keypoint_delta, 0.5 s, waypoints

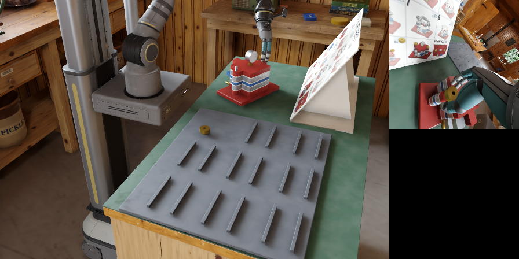R 247 532 1289, 0 100 0, -10 0 -99, 45, tips 13 11 104, 18 68 105, 3 68 106. Base. Camera 657, 0 55 84, 100 1 0

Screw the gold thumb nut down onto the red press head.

R499500502466500493532500504t500500500i500499500m500500499 B500500500
